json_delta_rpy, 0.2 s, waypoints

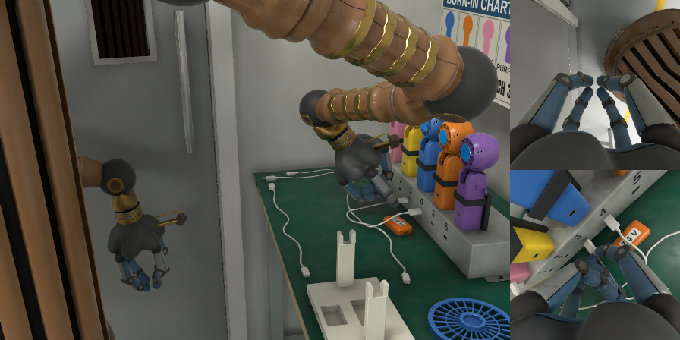R 699 -10 842, 50 -33 -80, -73 34 -60, 0, tips 0 34 114, 14 -1 179, 0 -9 139, -7 1 179. L 205 281 670, 16 0 -99, 34 -94 6, 16, tips 0 18 179, 18 0 178, 0 -18 179, -17 0 178. Base. Camera -193 -755 1386, 52 76 -38, 81 -58 -4

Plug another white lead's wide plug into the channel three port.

{"right": {"position": {"x": 0.0, "y": -1.6, "z": 0.2}, "rotation": {"roll": 2.5, "pitch": -1.6, "yaw": 0.0}, "thumb": {"thumb_x": 0.0, "thumb_y": -0.8, "thumb_z": 4.3}, "index": {"index_x": -1.5, "index_y": -2.9, "index_z": -0.6}, "middle": {"middle_x": -1.4, "middle_y": -6.3, "middle_z": -9.8}, "ring": {"ring_x": 5.7, "ring_y": 1.3, "ring_z": -3.3}}, "left": {"position": {"x": -0.1, "y": -0.2, "z": 0.1}, "thumb": {"thumb_x": 0.0, "thumb_y": -0.1, "thumb_z": -0.1}, "index": {"index_x": 0.3, "index_y": 0.0, "index_z": 0.2}, "middle": {"middle_x": 0.0, "middle_y": 0.2, "middle_z": -0.3}, "ring": {"ring_x": -0.3, "ring_y": 0.0, "ring_z": 0.1}}}
